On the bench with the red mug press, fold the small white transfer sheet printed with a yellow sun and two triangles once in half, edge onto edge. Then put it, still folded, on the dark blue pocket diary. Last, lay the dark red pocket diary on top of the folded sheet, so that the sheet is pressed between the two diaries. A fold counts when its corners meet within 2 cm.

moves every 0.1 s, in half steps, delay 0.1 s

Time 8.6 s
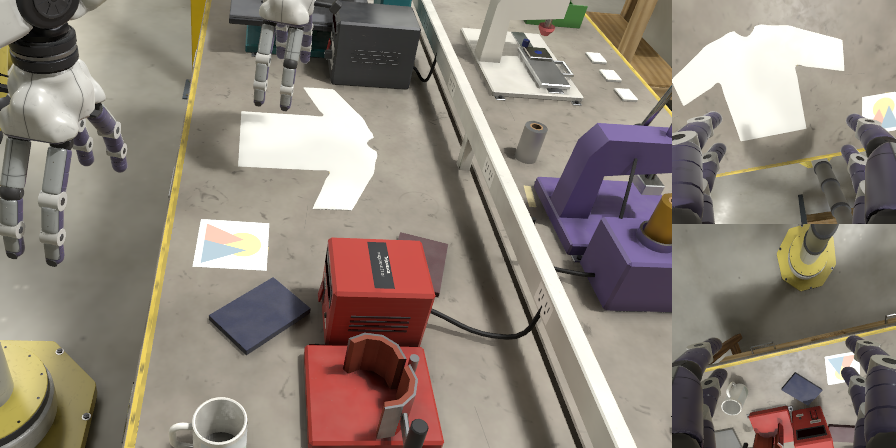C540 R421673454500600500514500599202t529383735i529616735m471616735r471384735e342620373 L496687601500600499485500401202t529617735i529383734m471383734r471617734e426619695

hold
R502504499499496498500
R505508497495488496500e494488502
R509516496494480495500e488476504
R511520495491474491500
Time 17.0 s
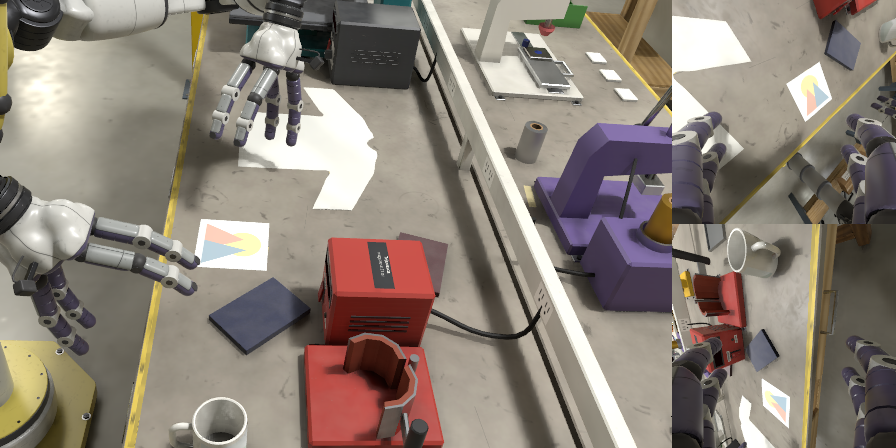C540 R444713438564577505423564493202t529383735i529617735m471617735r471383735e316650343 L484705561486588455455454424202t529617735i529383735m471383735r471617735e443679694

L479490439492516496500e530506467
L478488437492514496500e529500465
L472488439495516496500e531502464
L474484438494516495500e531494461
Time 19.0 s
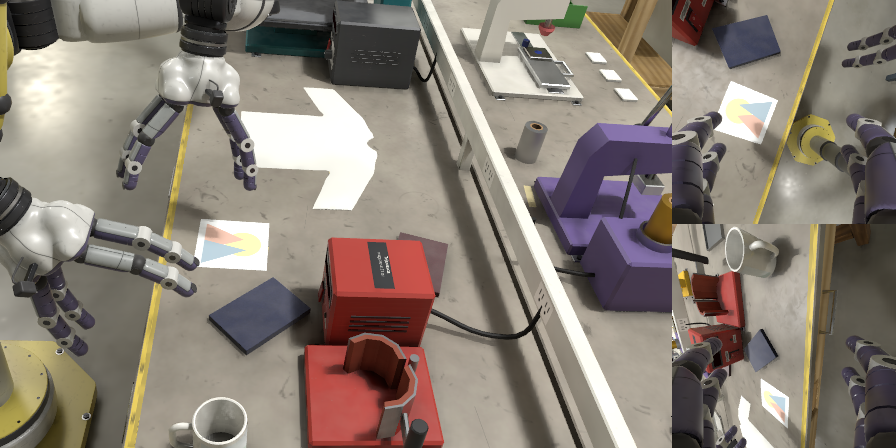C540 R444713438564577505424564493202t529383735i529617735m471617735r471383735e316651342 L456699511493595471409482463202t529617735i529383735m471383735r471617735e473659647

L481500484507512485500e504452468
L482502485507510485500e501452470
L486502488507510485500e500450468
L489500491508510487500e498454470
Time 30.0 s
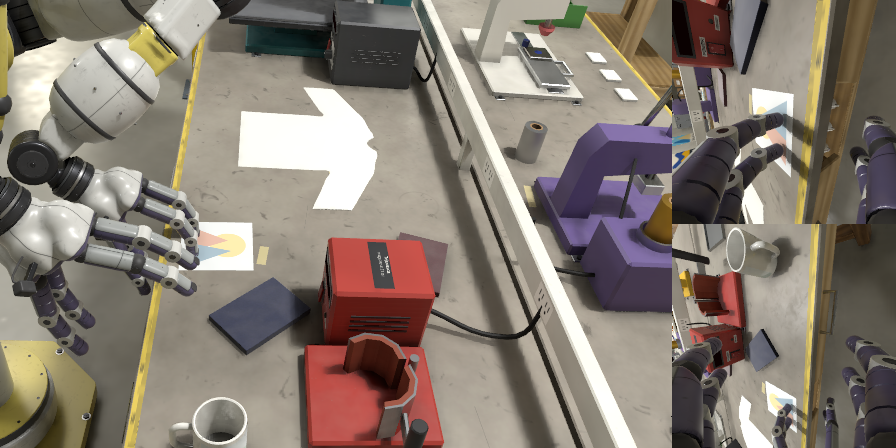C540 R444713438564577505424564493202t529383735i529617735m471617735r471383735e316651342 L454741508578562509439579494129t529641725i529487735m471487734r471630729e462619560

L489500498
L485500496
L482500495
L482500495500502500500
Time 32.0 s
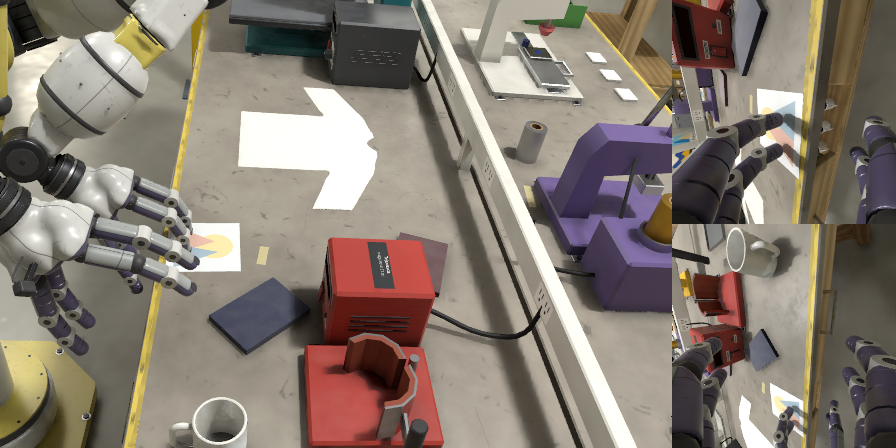C540 R444713439564577505424564493202t529383735i529617735m471617735r471383735e316651342 L451739507578562509439579494129t529641725i529487735m471487735r471630729e457613556

L501512502500500500500
L500508500
hold
hold
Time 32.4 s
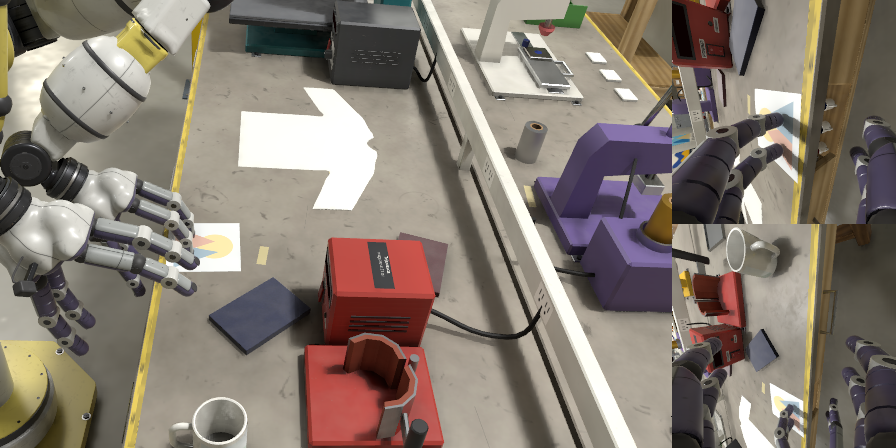C540 R444713439564577505424564493202t529383735i529617735m471617735r471383735e316651342 L452741507578562509439579493129t529641725i529486735m471487735r471630729e458615555

L499502498
L494502499
L490500497
L489500498
L486502498
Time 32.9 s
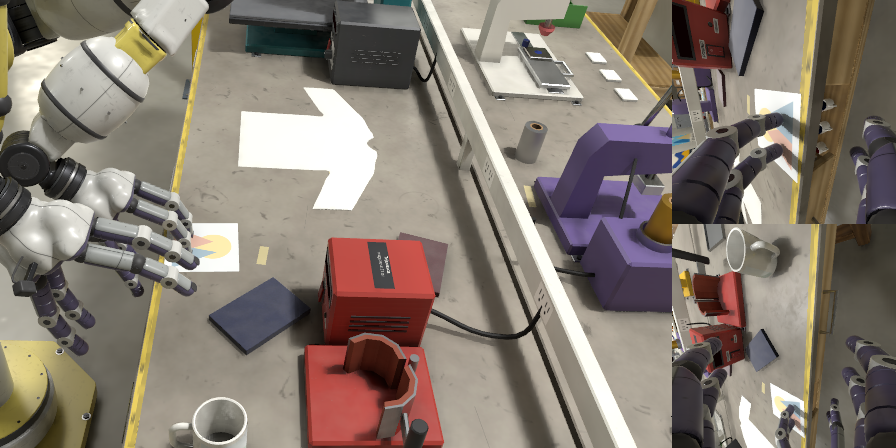C540 R444713438564577505424564493202t529383735i529617735m471617735r471383735e316651342 L450741507578562509439579494129t529641725i529486735m471487735r471630729e457615554

L484502499
L483500497
L483500497
L483502497
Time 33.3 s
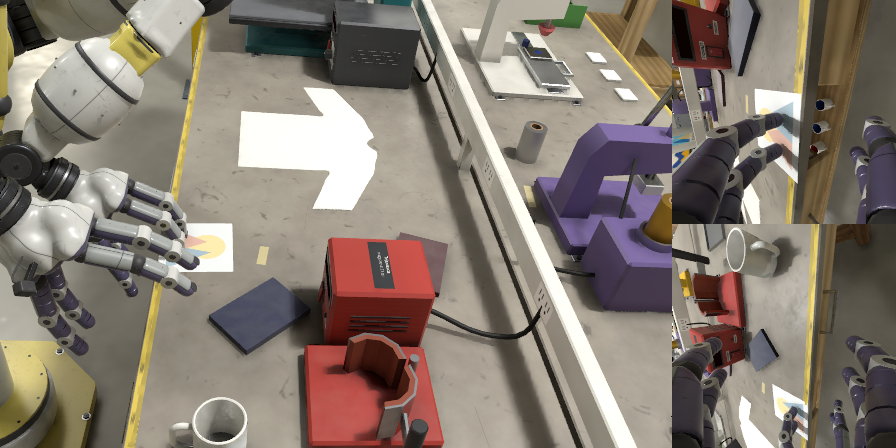C540 R444713439564577505424564493202t529383735i529617735m471617735r471383735e316651342 L448741506578562509439579493129t529641725i529486735m471487735r471630729e456615552

L483502497
L483500497
L483500497
L483500497
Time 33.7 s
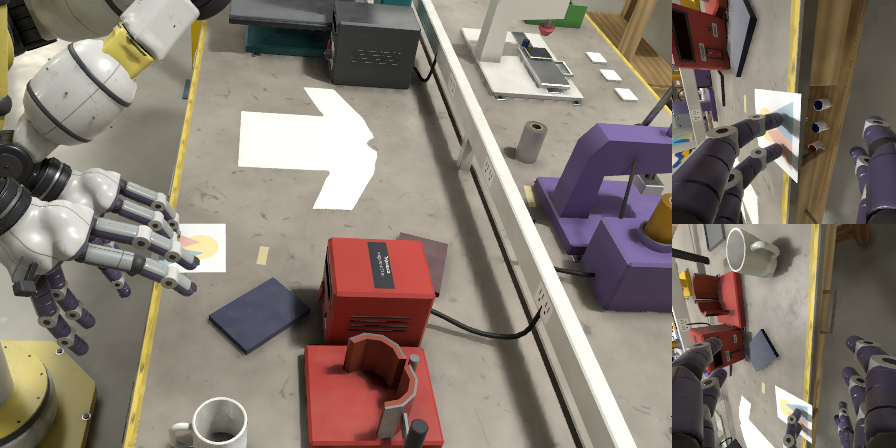C540 R444713438564577505424564493202t529383735i529617735m471617735r471383735e316651343 L444741506578562509439579494129t529641725i529486735m471487735r471630729e455616549

L483502497
L484502499
L486500498e490496485
L489500498e482486485
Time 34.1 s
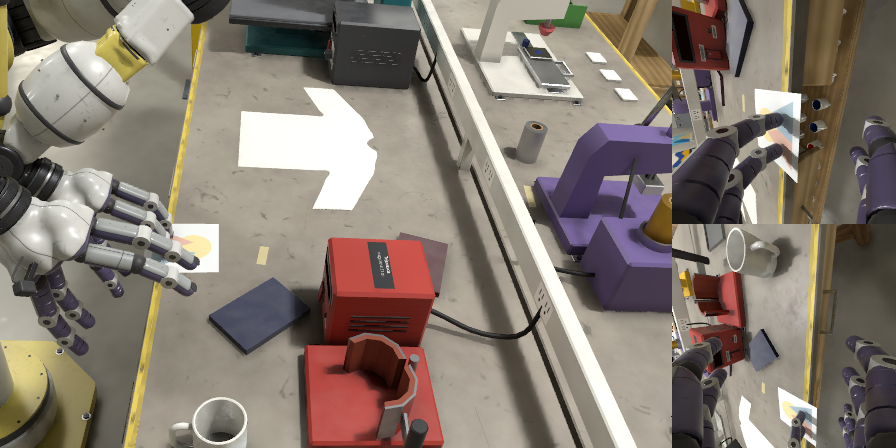C540 R444713438564577505424564493202t529383735i529617735m471617735r471383735e316651342 L440741505578562509439579494129t529641725i529486735m471487735r471630729e453616545

L490502497e477478484
L492502499e476474487
Le479474491
L498500501
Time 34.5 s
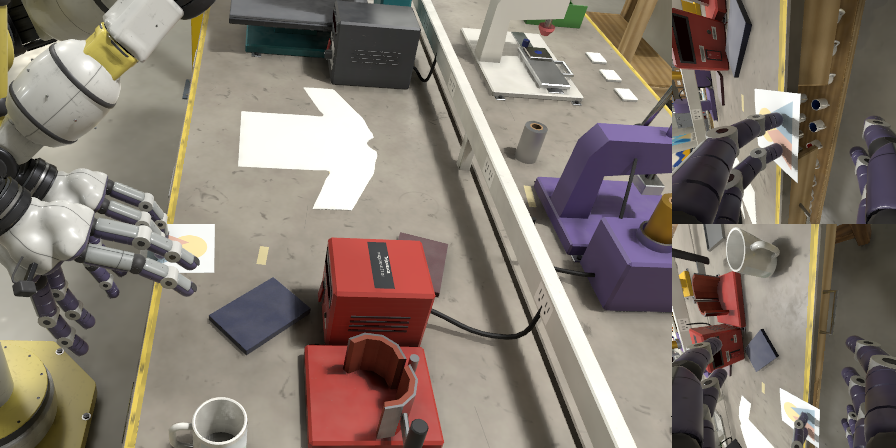C540 R444713438564577505424564493202t529383735i529617735m471617735r471383735e316651343 L438741505579561509439579494130t529641725i529486735m471486735r471630729e449612542

hold
L500500500
hold
hold
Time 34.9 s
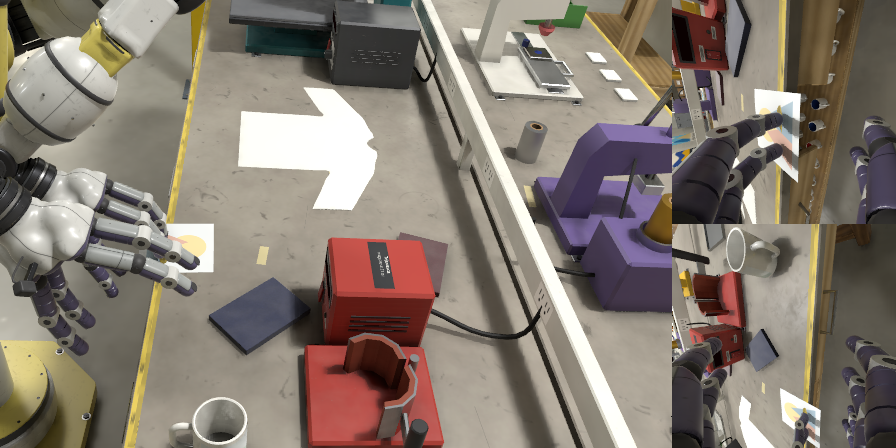C540 R444713439564577505424564493202t529383735i529617735m471617735r471383735e316651342 L438741505578562509439579494130t529641725i529486735m471486735r471630729e448611541

L500494500
L500490500
L492488499500498497500
L484492499501498494500
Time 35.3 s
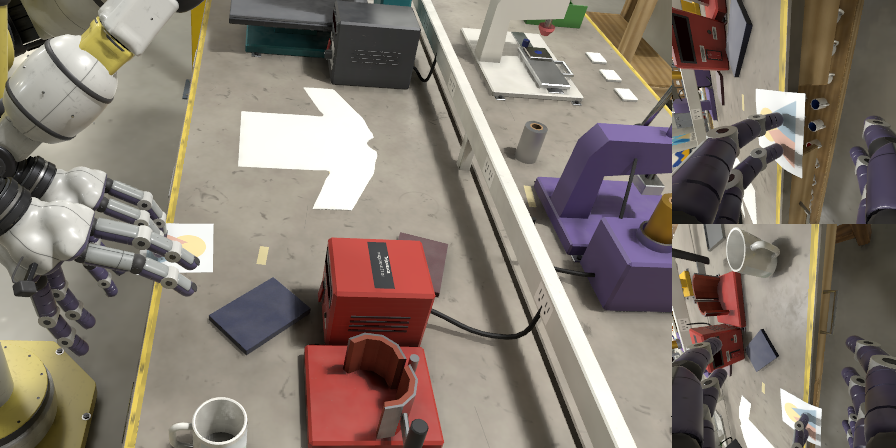C540 R444713439564577505424564493202t529383735i529617735m471617735r471383735e316651342 L438740505578562509438579494129t529641725i529487735m471487735r471630729e448610542

L480496497501498492500e465492456
L482500498500498493500e456486455
L486500498
hold
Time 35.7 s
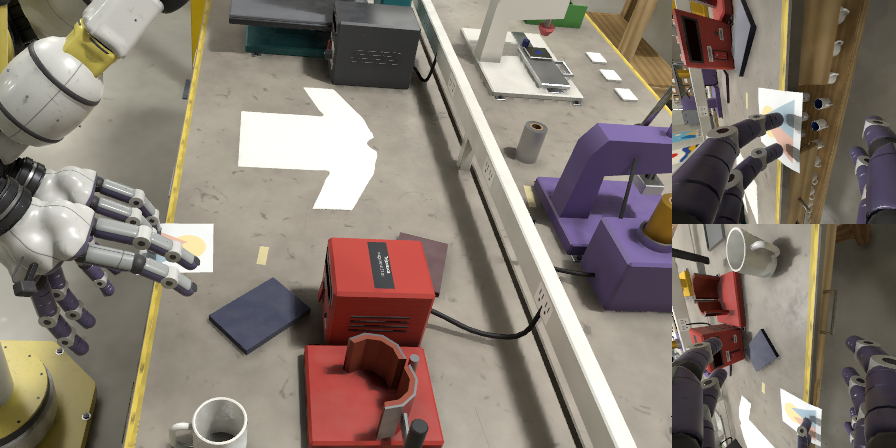C540 R444713438564577505424564493202t529383735i529617735m471617735r471383735e316651343 L434739504581558510443582493129t529641725i529487735m471487735r471630729e440608534

hold
L503500500
L500500500502500499500
hold
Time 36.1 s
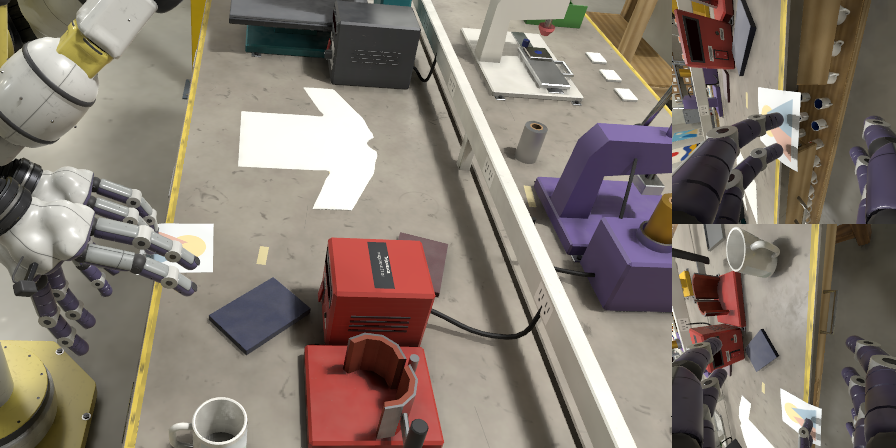C540 R444713439564577505424564493202t529383735i529617735m471617735r471383735e316651342 L434739504581558510442581493129t529641725i529487735m471487735r471630729e441608534

Lt500495502r500491504
Lt500485508r500486506
Lt500476512r500486506
Lt500475511r500485505
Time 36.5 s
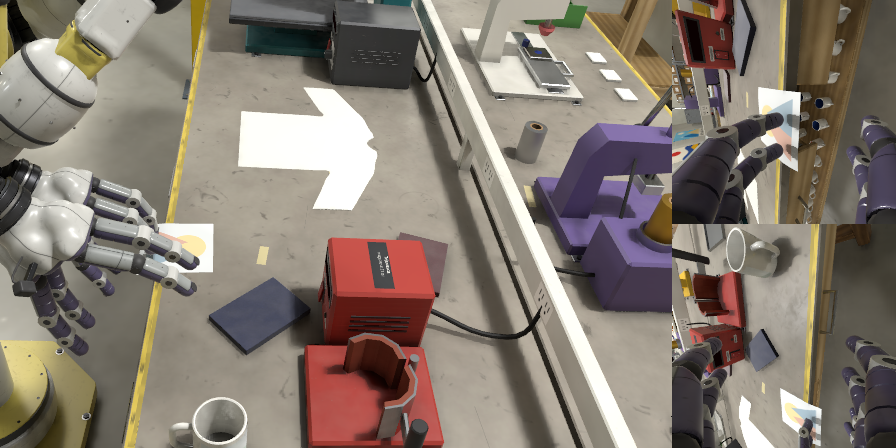C540 R444713439564577505424564493202t529383735i529617735m471617735r471383735e316651342 L434739504581557511443582493118t529630730i529487735m471487735r471620733e440608533

Lt500475509r500485505
Lt500474508r500485505
Lt500474506r500485504
Lt500473505r500485504
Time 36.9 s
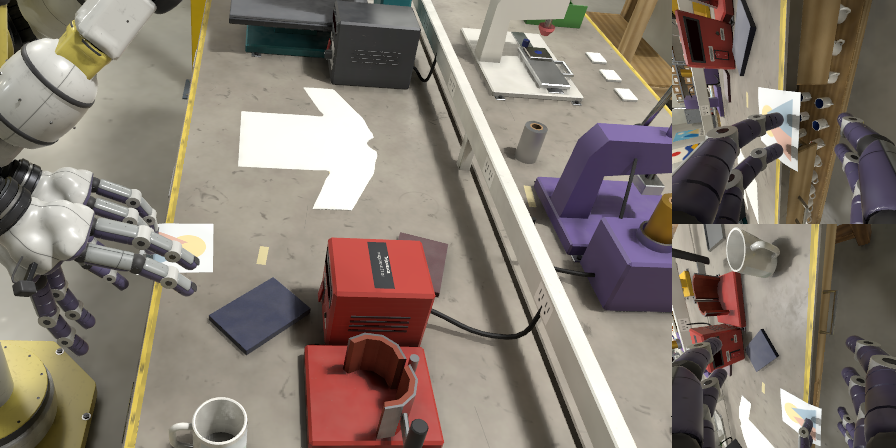C540 R444713439564577505424564493202t529383735i529617735m471617735r471383735e316651342 L434739504581557511443582493083t529596743i529487735m471487735r471602739e440608533

Lt500473503r500485503
Lt500473501r500485502
Lt500473500r500485502
Lt500473498r500485502
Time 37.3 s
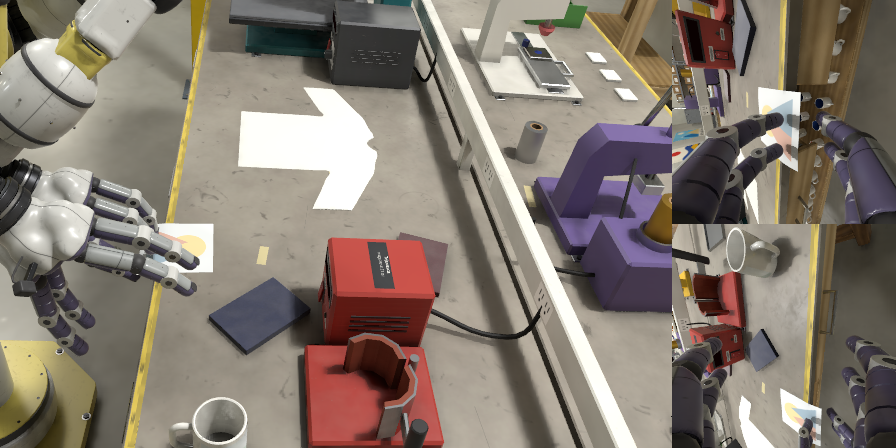C540 R444713438564577505424564493202t529383735i529617735m471617735r471383735e316651342 L434739504581557511443582493052t529564747i529487735m471487735r471586743e440608533

Lt500474497r500485501
Lt500479496r500485501
L503502500t500485496r500485500
Lt500490496r500485500
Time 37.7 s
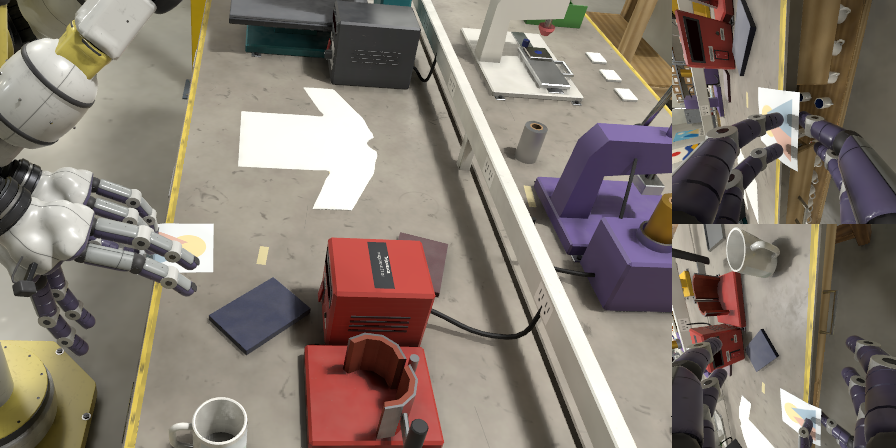C540 R444713438564577505424564493202t529383735i529617735m471617735r471383735e316651342 L434739504581557511443582493018t529530744i529487735m471487735r471567744e440608533

Lt500492496r500485499
L500500500t500493495r500485499
Lt500493495r500485498
Lr500485498
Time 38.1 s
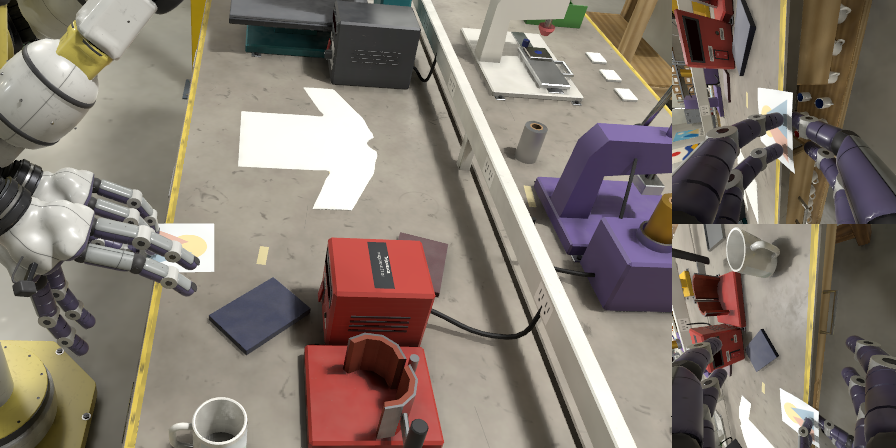C540 R444713439564577505424564493202t529383735i529617735m471617735r471383735e316651342 L434739504581557511443582493005t529518738i529487735m471487735r471548744e440608533

Lr500485497
Lr500486497
Lr500486496
Lr500486496
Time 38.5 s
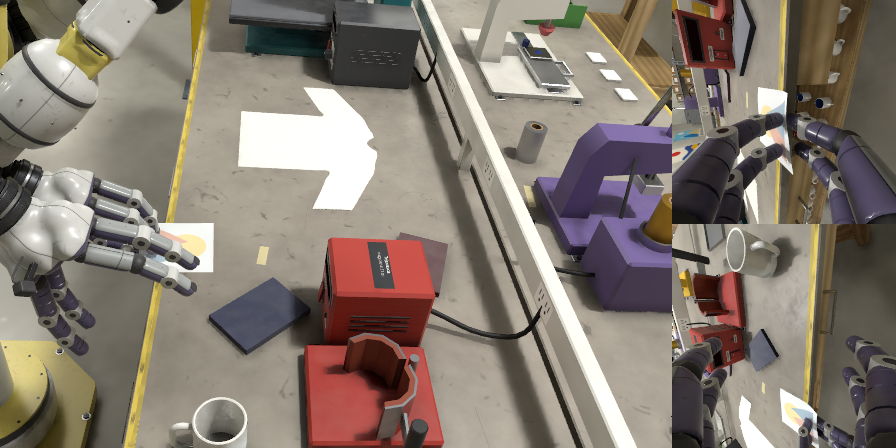C540 R444713439564577505424564493202t529383735i529617735m471617735r471383735e316651342 L434739504581557511443582493001t529513735i529487735m471487735r471528740e440608533

Lr500488496
Lr500492497
hold
Lr500498499
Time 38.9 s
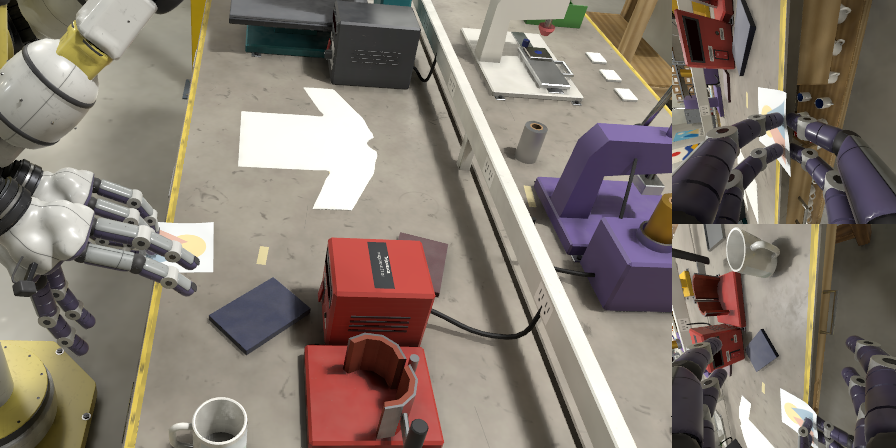C540 R444713439564577505424564493202t529383735i529617735m471617735r471383735e316651342 L434739504581557511443582493001t529513735i529487735m471487735r471515736e440608533

hold
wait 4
Lt500494500i500506500m500505500r500494499
hold
Lt500494500i500506500m500505500r500494500
